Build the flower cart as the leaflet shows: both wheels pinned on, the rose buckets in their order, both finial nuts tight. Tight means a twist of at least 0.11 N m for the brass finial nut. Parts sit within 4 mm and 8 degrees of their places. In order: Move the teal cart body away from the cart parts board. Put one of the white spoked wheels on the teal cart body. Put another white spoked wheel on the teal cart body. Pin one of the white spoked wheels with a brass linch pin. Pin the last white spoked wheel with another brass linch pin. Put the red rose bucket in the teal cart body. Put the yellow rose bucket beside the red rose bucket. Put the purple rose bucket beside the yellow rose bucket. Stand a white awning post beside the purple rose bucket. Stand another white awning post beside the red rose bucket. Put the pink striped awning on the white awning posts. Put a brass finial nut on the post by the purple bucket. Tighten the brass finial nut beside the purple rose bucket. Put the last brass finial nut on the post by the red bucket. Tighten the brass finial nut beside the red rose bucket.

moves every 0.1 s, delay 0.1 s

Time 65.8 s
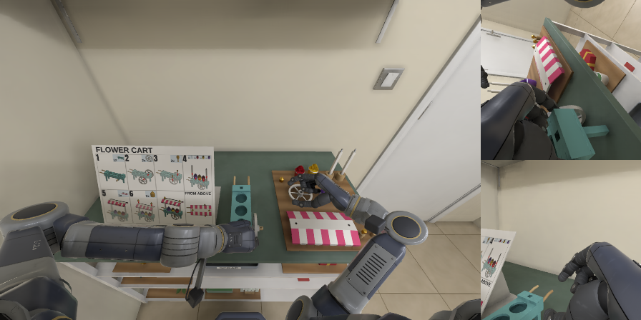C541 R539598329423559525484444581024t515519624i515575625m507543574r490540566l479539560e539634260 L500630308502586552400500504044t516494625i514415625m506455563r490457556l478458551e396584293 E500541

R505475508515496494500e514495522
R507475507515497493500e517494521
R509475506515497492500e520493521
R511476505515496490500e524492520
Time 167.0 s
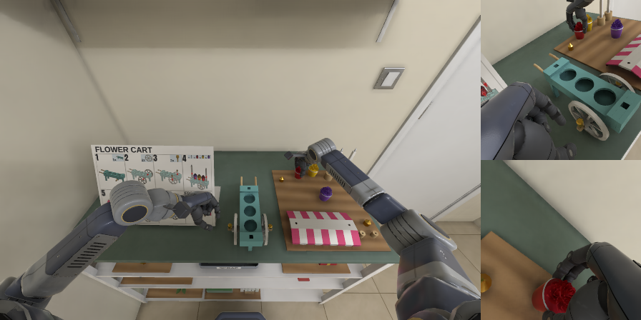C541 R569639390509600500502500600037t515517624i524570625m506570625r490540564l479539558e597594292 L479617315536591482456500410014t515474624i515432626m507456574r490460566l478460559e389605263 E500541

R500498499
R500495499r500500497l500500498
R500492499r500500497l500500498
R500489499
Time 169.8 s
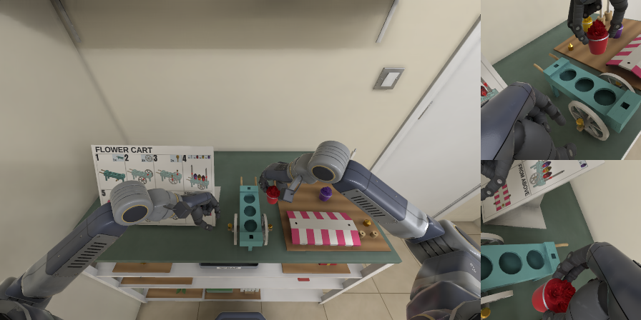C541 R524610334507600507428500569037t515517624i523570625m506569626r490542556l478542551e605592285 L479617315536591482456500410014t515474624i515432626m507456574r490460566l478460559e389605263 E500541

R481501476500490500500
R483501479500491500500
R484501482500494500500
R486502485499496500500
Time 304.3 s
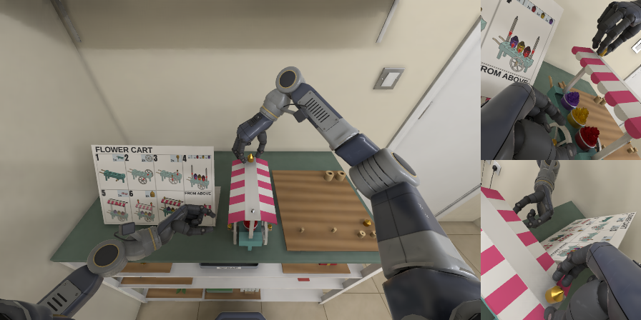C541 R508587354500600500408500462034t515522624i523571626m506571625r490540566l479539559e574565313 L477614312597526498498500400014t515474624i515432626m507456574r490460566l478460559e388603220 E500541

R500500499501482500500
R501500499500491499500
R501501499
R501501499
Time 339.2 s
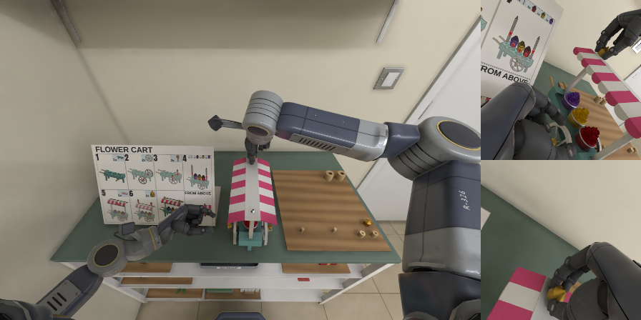C541 R509588354500600501512499599012t515532624i523559625m506560625r490543556l478542551e583545308 L477614313597526498498500400014t515474624i515432626m507456574r490460566l478460559e388603220 E500541

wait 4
Rt501508498i499496499m500496499
Rt500503499i500499499m500499499
Rt500499500i500501500m500501500
Rt500498500i500502500m500502500
Rt500497500i500503500m500503500
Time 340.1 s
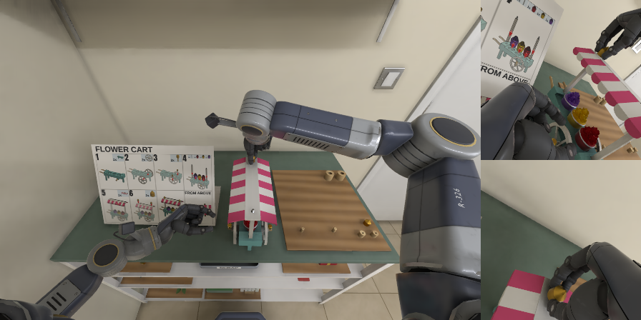C541 R509588354500600500519500598014t515531624i524560625m506561625r490543556l478542551e580544309 L477614313597526498498500400014t515474624i515432626m507456574r490460566l478460559e388603220 E500541

Rt500496500i500504500m500504500
Rt500492500i500511500m500509500r500500503l500498504
Ri500509500r500499504l500499503
Rr500498507l501498506
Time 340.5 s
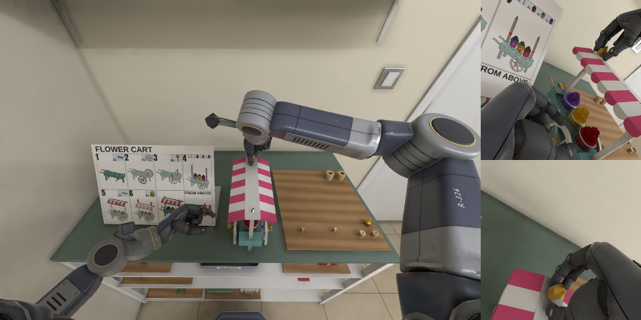C541 R509588354500600500519500598028t515525624i524568625m506568625r490542557l478541553e580544309 L477614312597526498498500400014t515474624i515432626m507456574r490460566l478460559e388603220 E500541

Rr500499504l501499504
Rr500501504l500500503
R499498500r500500502l500500502
R498497501r500500502l500500502
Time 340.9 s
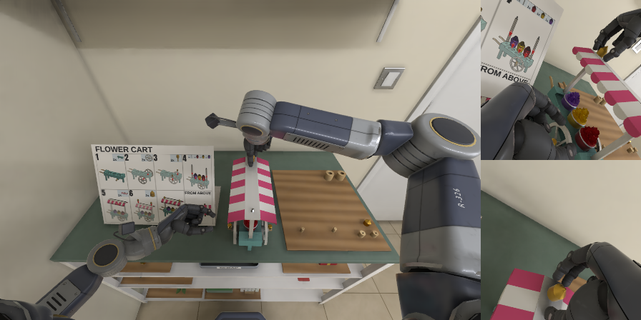C541 R509588354500600500519500598034t515522624i524571625m506571625r490542563l478540558e580544309 L477614312597526498497500400014t515474624i515432626m507456574r490460566l478460559e388603220 E500541

R498497500500494500500
R500498499500486500500r500499501
R501500499500477500500r500499501e519507493
R501500499500471500500
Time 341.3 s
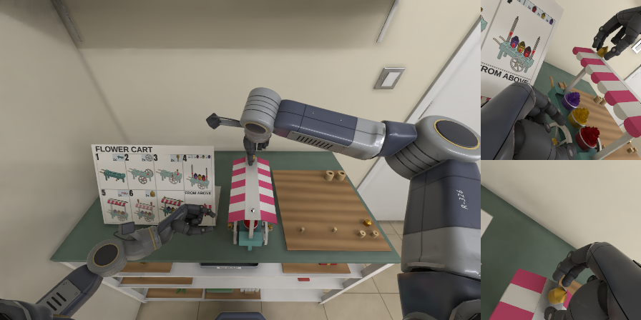C541 R508587354500600500504500600034t515522624i524571625m506571625r490541565l478539559e582545308 L477614312597526498497500400014t515474624i515432626m507456574r490460566l478460559e388603220 E500541

R501499499500469500500r500500501
R501499499500468500500e520516492
R501499499500468500500
R501500499500468501500
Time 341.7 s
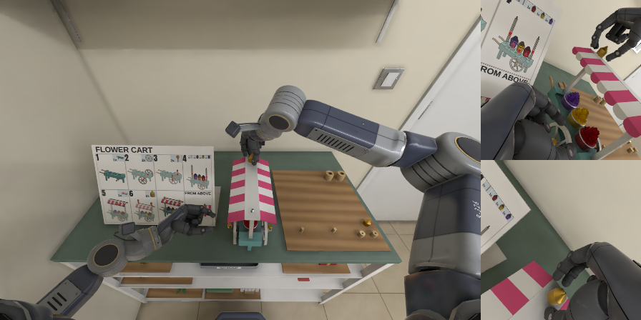C541 R508588354501600500458500591034t515522624i524571625m506571625r490540566l479539559e591551305 L477614312597526498497500400014t515474624i515432626m507456574r490460566l478460559e388603220 E500541

R501500499500468501500
R501499499500468500500e501517500
R500500499501468500500
R500500499501468500500
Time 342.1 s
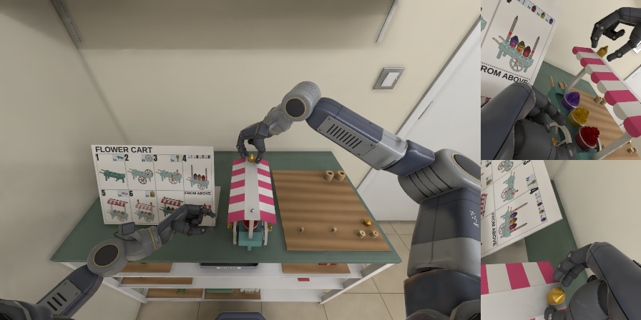C541 R508587354500600500420500560034t515522624i524571625m506571625r490540566l479539559e594559303 L477614313597526498498500400014t515474624i515432626m507456574r490460566l478460559e388603220 E500541

R501500499500467500500e489510507
R501500499500467500500
R500499499500468500500
R500500498500468499500
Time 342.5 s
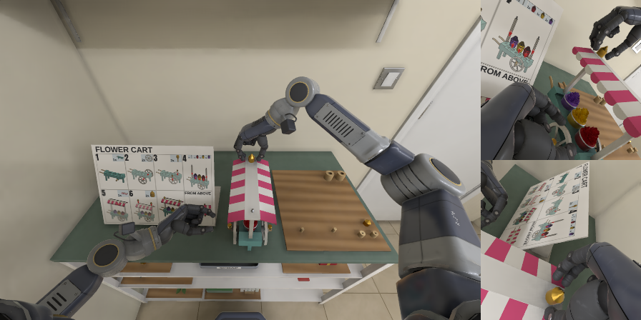C541 R508587354500600500401500515034t515522624i524571625m506571625r490540566l479539559e590564306 L477614312597526498498500400014t515474624i515432626m507456574r490460566l478460559e388603220 E500541

R500500499501468499500
R500499499501468500500e473493512
R501499499500468500500
R501499499500469500500
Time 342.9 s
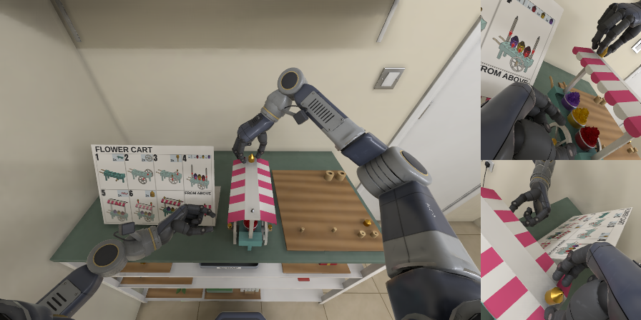C541 R508587354500600500406500466034t515522624i524571625m506571625r490540566l479539559e579564311 L477614312597526498498500400014t515474624i515432626m507456574r490460566l478460559e388603220 E500541

R500499499500475500500
R500499498500482499500
R501500498500491499500
R501501499
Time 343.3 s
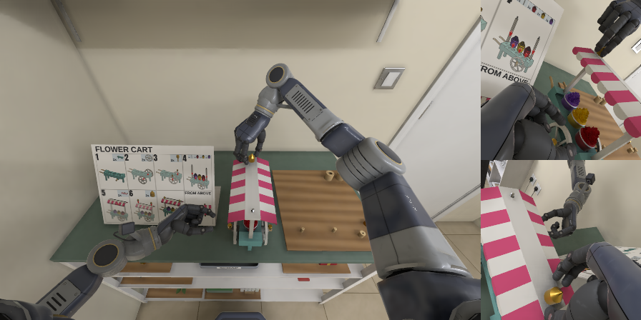C541 R508587354500600500423500437034t515522624i524571625m506571625r490540566l479539559e567560315 L477614312597526498498500400014t515474624i515432626m507456574r490460566l478460559e388603220 E500541

R501501499501500500500
hold
R501499499500500500500
hold
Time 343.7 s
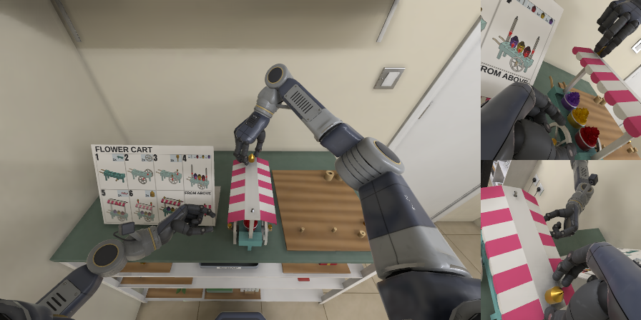C541 R508588354500600500423500436034t515522624i524571625m506571625r490540566l479539559e566560315 L477614312597526498497500400014t515474624i515432626m507456574r490460566l478460559e388603220 E500541

hold
R502500499t500505500i500496500m500496500
R503500499i500495500m500495500
Rt500505500i500495500
R501500498t500505500i500495500m500495500
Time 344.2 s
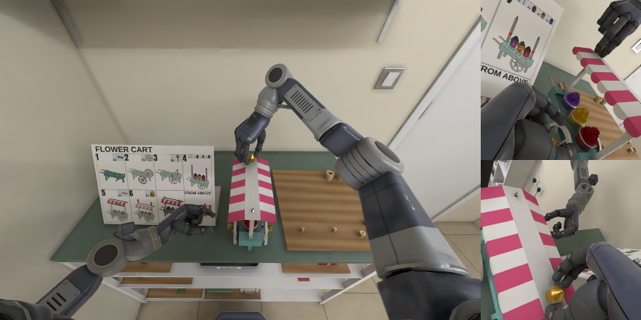C541 R508588354500600500423500436028t515525624i524568625m506568625r490540566l479539559e567560315 L477614312597526498497500400014t515474624i515432626m507456574r490460566l478460559e388603220 E500541

R501500498t500504500i500495500m500495500
Rt500504500i500495500m500495500
Rt500504500i500495500m500495500
Rt500505500i500495500m501495500
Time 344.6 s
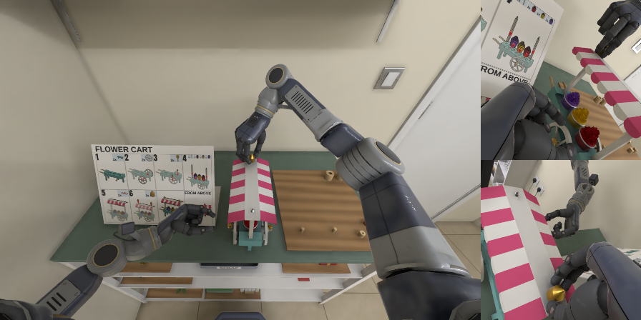C541 R508588354500600500423500436018t515530624i524563625m506563625r490540566l479539559e567561315 L477614312597526498497500400014t515474624i515432626m507456574r490460566l478460559e388603220 E500541

Rt500500499i500499500m501495500
Rt500504499i500498499m500499499
Rt501509497i499496498m499498498r500500498l500500499
Rt501513497m499497498r500500497l501500497
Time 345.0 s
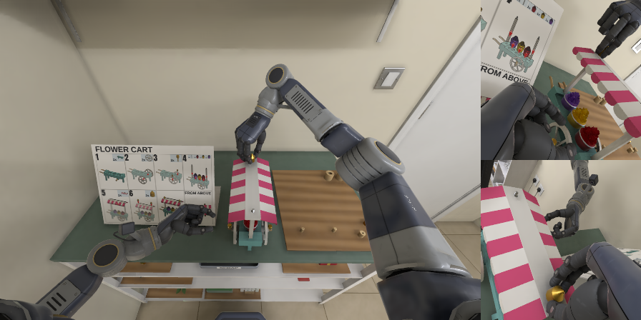C541 R508588354500600500423500436015t515530625i524560626m507559626r490540566l479539559e567561315 L477614312597526498497500400014t515474624i515432626m507456574r490460566l478460559e388603220 E500541

Rt501509498
Rr500500497
Ri499495499r500500497l500500498
R501499499500504500500l500500498e505497499
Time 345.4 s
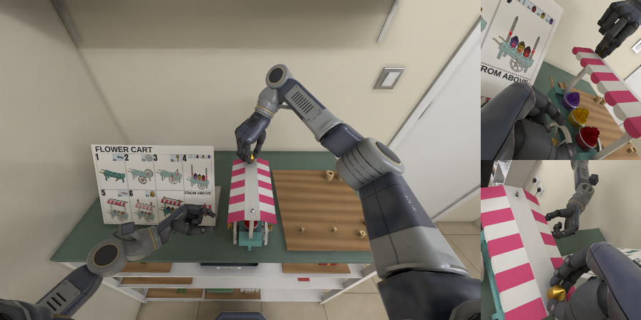C541 R508588354500600500423500436013t515532624i524560625m506560625r490540563l479539557e567561315 L477614312597526498497500400014t515474624i515432626m507456574r490460566l478460559e388603220 E500541

R501499499500509500500t501508498r500500497l500500498
R501500498500513500500l500501498
R501500498500517500500
R501500499501519500500r500501497l500501498
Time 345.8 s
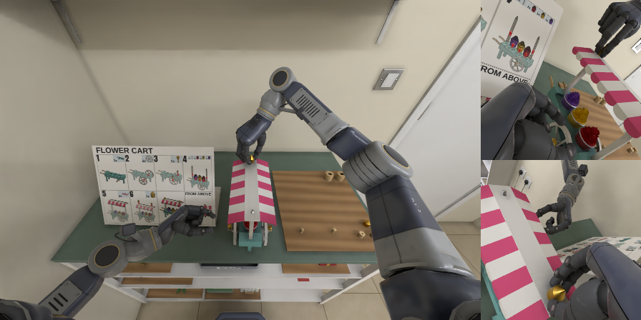C541 R508589354501600500414500449012t514532624i524560626m506560625r490540559l479540554e571562314 L477615312597526497497500400014t515474624i515432626m507456574r490460566l478460559e388603220 E500541

R501500499501519501500
R501499499500519501500e519504493
R501499499500519500500r500501499l500501499
R501499499500518500500
